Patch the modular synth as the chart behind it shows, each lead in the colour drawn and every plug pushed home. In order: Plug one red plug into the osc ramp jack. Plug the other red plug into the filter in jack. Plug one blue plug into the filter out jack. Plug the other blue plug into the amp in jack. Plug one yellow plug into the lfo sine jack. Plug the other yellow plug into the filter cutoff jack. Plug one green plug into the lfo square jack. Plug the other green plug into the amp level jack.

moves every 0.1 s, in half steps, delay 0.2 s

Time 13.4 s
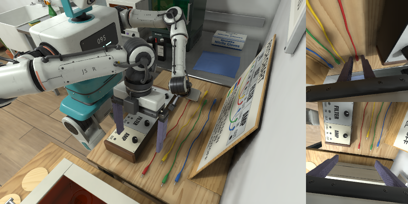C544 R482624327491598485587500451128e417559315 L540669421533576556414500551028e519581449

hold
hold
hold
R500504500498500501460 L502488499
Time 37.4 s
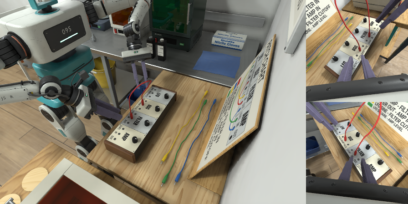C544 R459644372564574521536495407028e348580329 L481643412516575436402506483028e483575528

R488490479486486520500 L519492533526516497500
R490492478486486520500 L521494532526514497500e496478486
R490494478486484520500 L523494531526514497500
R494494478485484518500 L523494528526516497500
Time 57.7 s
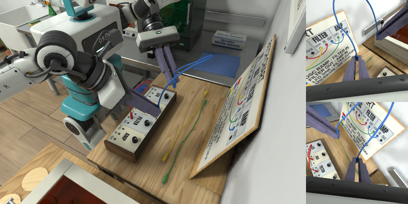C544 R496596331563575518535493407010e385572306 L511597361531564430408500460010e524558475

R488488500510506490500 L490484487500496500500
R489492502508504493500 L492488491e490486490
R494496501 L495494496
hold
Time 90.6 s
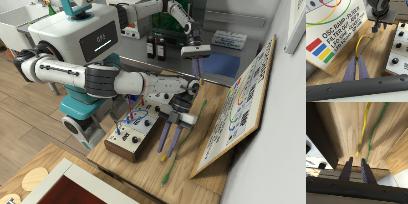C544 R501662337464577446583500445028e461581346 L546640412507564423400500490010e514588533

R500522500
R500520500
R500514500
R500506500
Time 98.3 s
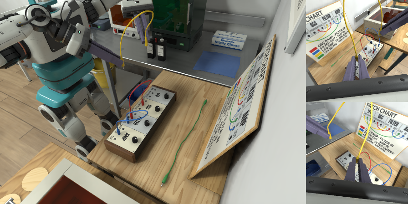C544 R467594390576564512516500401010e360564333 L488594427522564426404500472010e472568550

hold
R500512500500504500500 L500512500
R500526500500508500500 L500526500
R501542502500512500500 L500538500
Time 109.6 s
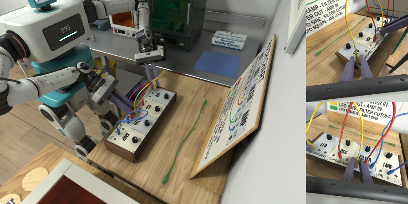C544 R473652384573565477470500404017e386586338 L495652425521563425404500473020e476590548

R459460509498496504500 L487464546503500501500
R467468498497490511500 L494474538509504500500
R478476485494482517511 L503488526517510497508
R481482474493478520500e446458487 L508496518521514497500
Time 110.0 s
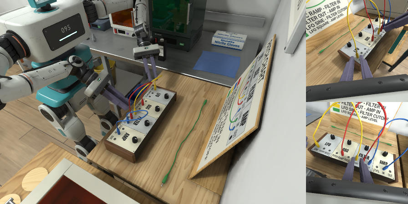C544 R465645386572565478472499404017e383582336 L493646432521563425404500473020e472587556

R480482468493478520500 L508496518522514499500
R474484462493478520500 L507496521523514496500
R469488458493478520500 L508496518523514496500
R470490455492478518500 L508498518521512497500
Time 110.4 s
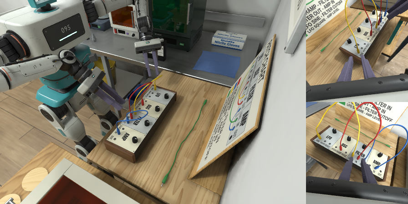C544 R460640381566574485487491401028e372574333 L494644438516573433402505482028e471582556

R470492455492478518500 L510496517521512497500
R470492455493478520500 L510498517523512496500
R470494455493478520500e461492499 L510498517523514496500
R470496455493478520500 L510500517524514498500
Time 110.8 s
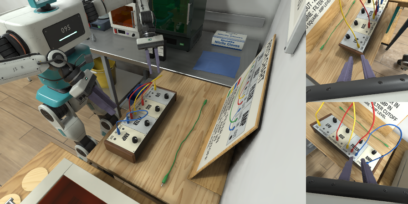C544 R454638372557582491506485401028e358572331 L496643442512583445401509493028e473579552

R472496458492478518500 L511498515522512499500e512476468
R474496462492478518500 L512496514521512497500
R475494468491478521500 L515498514523512496500
R480492472491476521500 L515498514523512496500
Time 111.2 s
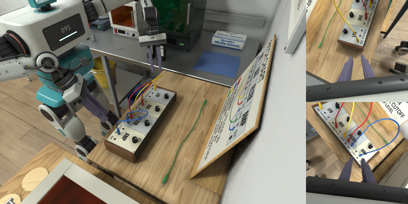C544 R447636362546589495524482405028e350571330 L498643445508591459401511505028e476575546

R485492474492476518500 L514498513521514497500
R491494473492478518500 L517498509521514497500
R495494471493480520500 L517496506523512496500
R497494467493478520500 L517498506523512496500
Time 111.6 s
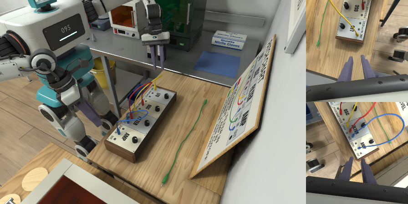C544 R443635356533594497544482412028e350570331 L501642449507596474402512517028e478571539

R501492465492478518500e532480507 L517500506521514497500
R505492465492478518500 L519500505520514495500
R508494466492478518500 L522500506522512494500
R511496466492478518500 L524500502523512496500
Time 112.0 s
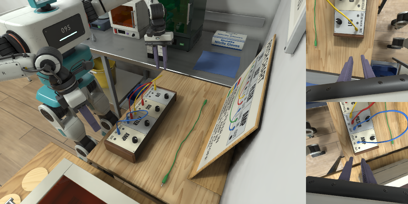C544 R442633350521598496558484420028e357567332 L504642450507599488404510527028e481568530

R513496465490478519500 L524500498523512496500
R515496466490478519500 L526500497521514497500
R517496465492480518500 L526500497521514497500
R519496469494482517500 L525500495520512495500e496492445
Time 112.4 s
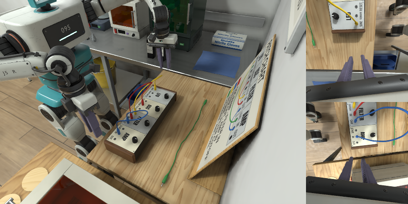C544 R445632341506600492574490434028e366564334 L510642450509599505408507539028e482566519

R518498471493482516500 L521500493519510496500
R515498478493486511500 L518498492514508497500
R513498486495490507500 L513498495510506497500
R508498493 L507500496
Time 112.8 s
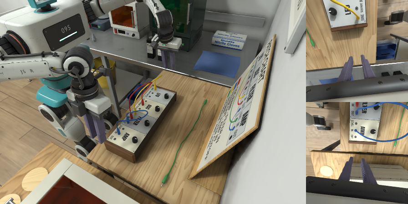C544 R449631334494599488584498446028e377564338 L515641449512597519412501548028e482565507

L502500499
L500500500500500500500
hold
hold
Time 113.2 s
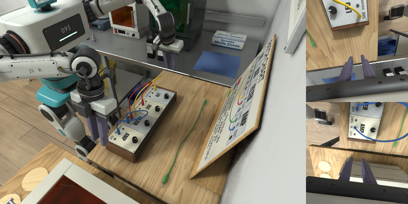C544 R450631333491599485587500450028e381564340 L517641449514596523414500551028e481566503

B501500500
B508500500
B521500500
B535500500
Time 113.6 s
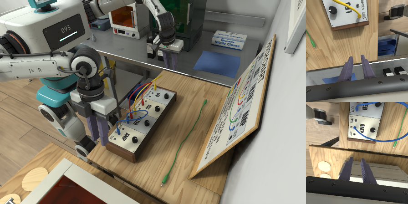C544 R450631332492599485586500450028e381564340 L517641448514596523414500551028e481566502

B547500499
B555500499
B559500499
B560500499
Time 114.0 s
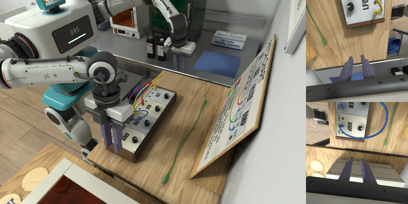C544 R465631324492599485586499450028e393564333 L532641440514596523414500551028e493566496

B556500499
B549500500
B539500500
B526500500
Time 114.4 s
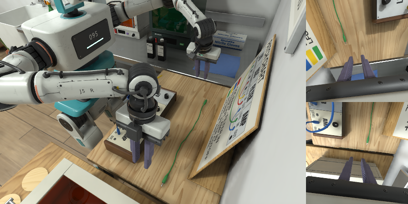C544 R487631312491599485586500449028e415564321 L554642427514596523414500551028e516566483

B512500500
hold
hold
hold
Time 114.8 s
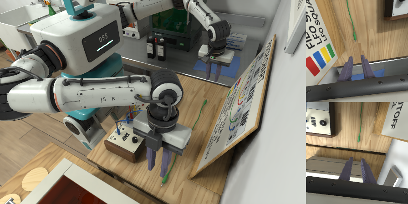C544 R496631307491599485586500449028e426564314 L563642423514596524414500551028e527566477

hold
hold
hold
L496506493503500498500
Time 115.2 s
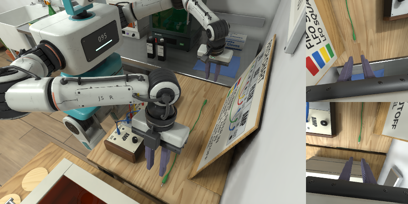C544 R495631307492599485586500449028e426564315 L562641423514596523414500551028e527566477

L494514485507500496500
L490524478512500493500
L487528477513500490500
L485530478515500489500
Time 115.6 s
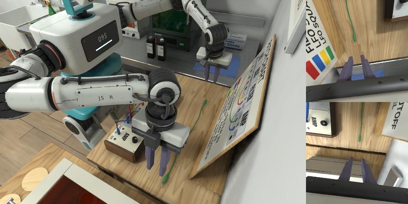C544 R495631307492599485586500449028e426564315 L561643421516595527414500551028e526566474

L491530480516500491500
L491530480514500492500
L492532482514500492500
L492532486515500489500
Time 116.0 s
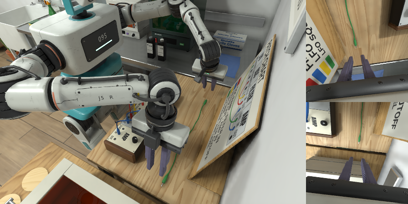C544 R495631307492599485586500449028e426564315 L559649417522591536414500551028e525570463

L493532488515500489500
L495532491515500489500
L496534493514500492500
L498534497514500492500e478528462
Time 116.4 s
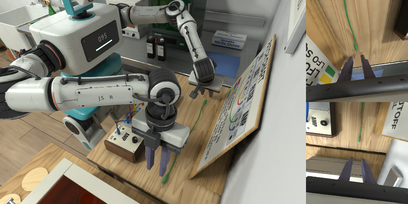C544 R495631307492599485586500449028e426564315 L557657413528583547414500551028e521576452

L500534500512500493500
L498534501
L498532501
L500526500
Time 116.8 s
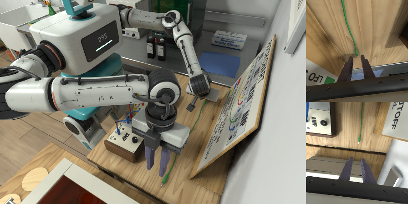C544 R495631307492599485586500449028e426564315 L557664413532577555414500550028e517583443

L503518498
hold
hold
hold
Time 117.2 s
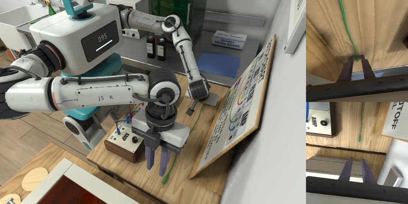C544 R495631307492599485586500449028e426564315 L557669413532577555414500550028e516587442

L500504500499500498472
hold
hold
hold
hold
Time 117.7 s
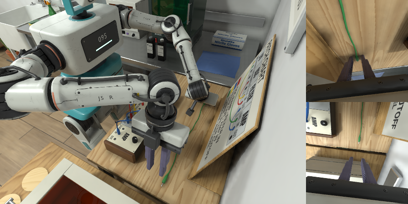C544 R495631307492599485586500449028e426564315 L557669413533576555414501550028e516587442

hold
hold
hold
R503504501498500501500 L502490496
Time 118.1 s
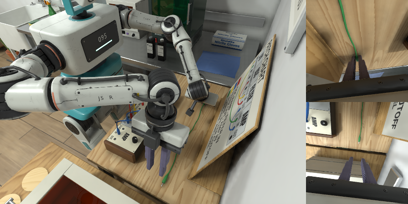C544 R495631307492599485586500449028e426564315 L557669413533576556413500550010e516587442

R503508501497500502500 L501476493
R502510503495500503500 L496464493497500502500
R502510503493500504500 L493460492495498503500
R503512505493500504500 L493468492486496503500
R503514505493500504500 L491478492478494506500e519462533
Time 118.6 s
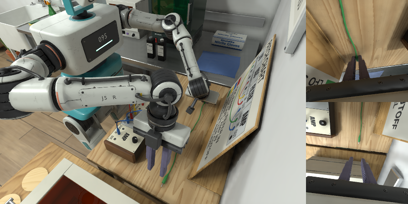C544 R496632308490598483586500449028e427564315 L556665411533577554414501550010e517584442

R503514505493500504500 L488482491476492507500
R503512505493500504500 L489480488476492507500
R505512504495500503500 L490482490474492508500
R506510506495500503500 L490484490474492508500
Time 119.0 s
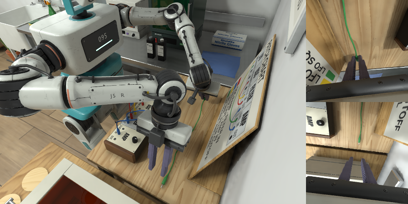C544 R496635309488597478586499449028e430564317 L555659410529584546412504547010e520577449

R506508506493500504500 L491484489474492508500
R505510504493500504500 L492486491476492507500
R502512503493500504500 L491486492476494507500
R502512503493500504500 L490486490476494507500
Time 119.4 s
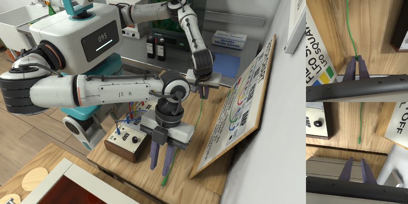C544 R497637310485595473586499449028e433565318 L552655407521593529409509540010e524572459

R503512505493500504500 L491486489476492507500
R503512505493500504500 L491488489475492509500e510492545
R506512506493500504500 L491488489474494508500
R505510504493500504500 L491488489476494507500
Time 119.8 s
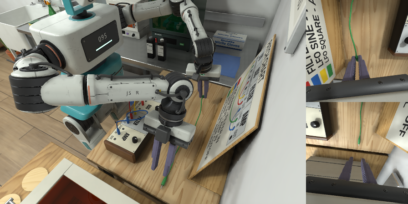C544 R498640311482593468586499449028e437566320 L550652405516598512406511533010e527571469

R503510505493500504500 L491488489476492507500
R503512505493500504500 L493488488474492508500
R503512505493500504500 L494488490474494508500
R502512503493500504500 L493488492476494507500
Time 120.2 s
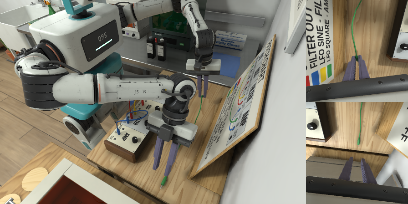C544 R499642312480591464586499449028e440566322 L549649403511599497404512527010e528570479

R502512503495500503500 L492488491476492507500
R503512505495500503500 L493490488476492507500
R503510505493500504500 L493492488474494508500
R505510504493500504500 L494492490474494508500
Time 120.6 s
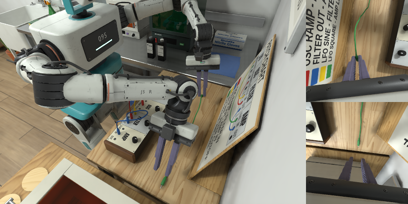C544 R499645313477588459586499449028e444568325 L547646400507597476402512518010e529572490

R505510504493500504500 L495490491476492507500
R502510503493500504500 L495490491476492507500e495512540
R503512505493500504500e516504516 L495492491475492505500
R504512507493500504500 L496492493473494506500
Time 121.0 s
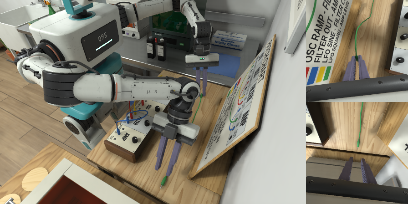C544 R500647314474585455586499449028e447569327 L546644398504591459401509511010e529576499

R504512507493500504500 L496492493474494508500
R503512505493500504500 L498494492474494508500
R503512505495500503500 L498492492476492507500
R503512505495500503500 L497492495476492507500
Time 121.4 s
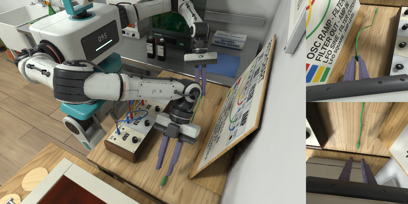C544 R501650315471582450586499449028e451571331 L545643396503582443400506504010e527580508

R503510505493498504500 L497494495478494506500
R502508503493498504500 L497496495480496505500
R502506503 L498496497484496504500
R502506503498500501500 L497496499488496502500
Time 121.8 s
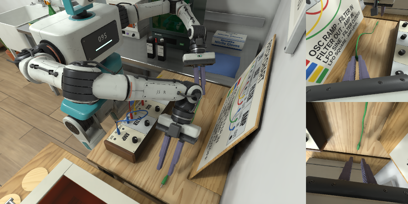C544 R501652316469579446586499450028e454573334 L544641395503571429400502498010e525585515

hold
hold
hold
hold
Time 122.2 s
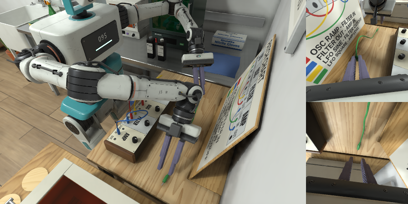C544 R502653317469577444587499450028e456574335 L544640394504564423400500495010e524588519

hold
R498500501 L498502501
hold
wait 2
R502508499500502500500
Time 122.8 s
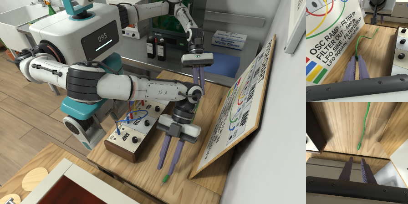C544 R502653317469577444587499450028e455574335 L544641394504564423400500495010e524588519

R502516499
R502522499500504500500
R503526501500504500500
R503530501500504500500
R503528501500504500500
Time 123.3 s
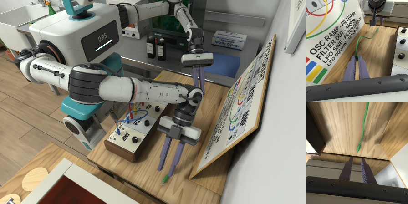C544 R502656317468577445586499449028e456576336 L544641394504564423400500495010e524588519

R502528499500504500500
R500528500
R501526502
R501524502e507510508
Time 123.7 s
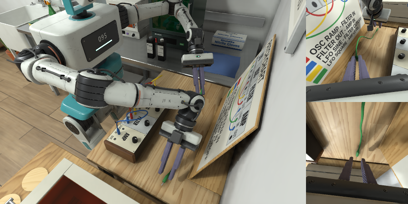C544 R502662317466577446584500446028e458581337 L544641394504564423400500495010e524588519

R501518502
R501512502
hold
hold
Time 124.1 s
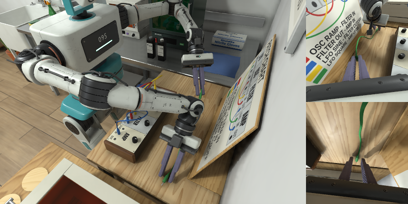C544 R502668317465577446584500445028e459584338 L544641394504564423400500495010e524588519

hold
R500500500500500500472
hold
hold
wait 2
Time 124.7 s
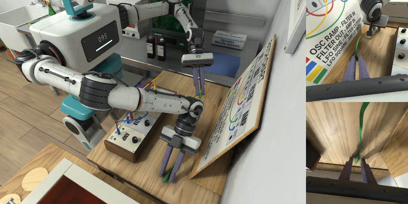C544 R502668318466577446584499445028e459584339 L544641394504564423400500495010e524588519

hold
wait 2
R501486502 L500494500
R505470504 L500486500500498500500
R507456508502502496500 L501476502e498484501
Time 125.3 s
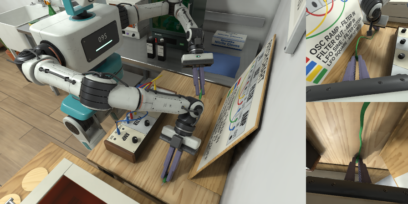C544 R502668318466577446584499445010e459585339 L544641394504564423400500495010e524588519

R506450510505506493500 L501470502500498500500
R504446511510508485500 L500468500500498500500
R502446512514510480500e465448467 L498470497500496500500
R502446512515512478500 L498472497
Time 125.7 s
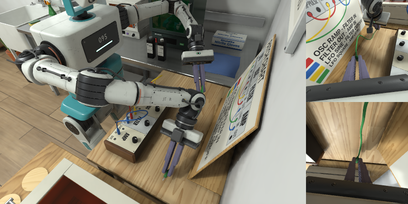C544 R504660319467579448583498444010e458580337 L544636394505564423400500494010e523585519

R503446514515512478500 L497474499500498500500
R504448516515510478500 L497474502500498500500
R503446514515510478500 L497470502500498500500
R501448513515512478500 L496472500500498500500
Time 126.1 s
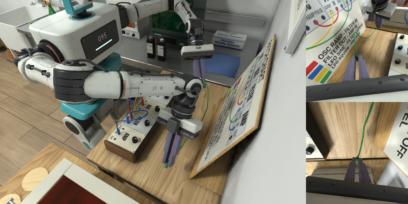C544 R504648322477588459577491437010e450569330 L543630394506564424400500492010e523582519

R500452512516512479500 L496476500500496500500
R499454514516510479500e454476476 L495476499
R500454516515510478500 L494474497500498500500
R504456516515510478500 L494472497498498501500
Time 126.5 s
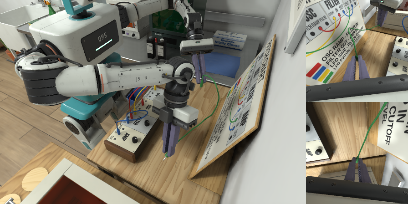C544 R505637325490595471570486430010e440564323 L543624394508564424401500490010e523580520

R507460512515510478500 L495474499
R506462515515510478500 L495476499500496500500
R503464517515510478500 L493474499
R500462516515510478500 L493474499500496500500
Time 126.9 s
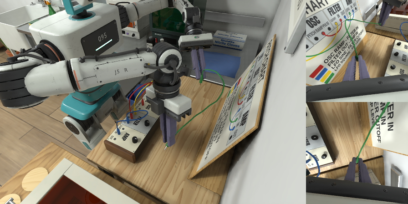C544 R505627328505598482562483423010e430560318 L541618394509564423401500488010e523578520

R498462517515512478500 L493478499500496500500
R498464517516512479500e453498486 L493478499500494500500
R499464519517510477500 L491476500500494500500
R497464518515510478500 L489476501500492500500
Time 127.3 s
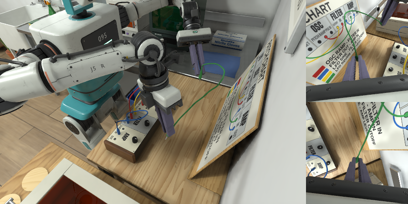C544 R505619332521598492552482416010e420560314 L540613394512564424401500485010e522576520

R496466516515510478500 L488476500500492500500
R496468516515510478500 L488478502500492500500e496478500
R496470516515510478500 L486480503500494500500
R494470517515510478500 L486480503500494500500
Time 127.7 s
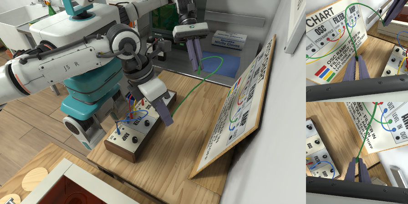C544 R505611336537593501542484411010e410561310 L538608394516564425402500479010e522573519

R492470518515510478500 L486480503500492500500
R491472517515510478500 L485480502500492500500
R491472517517510477500 L485480502500492500500
R490474519517510477500 L483478503501494502500
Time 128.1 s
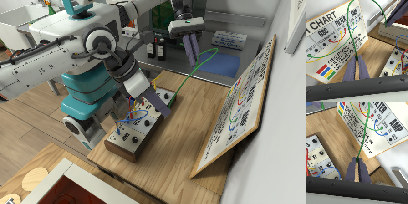C544 R504605339550586507534488407010e400564308 L535604395519564425403500475010e521569520

R489476520515510478500 L481480504501494502500
R489478518514508480500 L481482504500494500500
R489482513513508483500 L483484503500494500500
R492486509508506486500 L489486501500494500500
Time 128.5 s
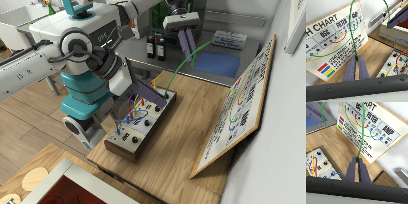C544 R501599343567573512523495403010e389569306 L531599395524564427405499468010e520566519

R495490507506504490500 L491490500
R499494503504502495500 L494496501
hold
hold
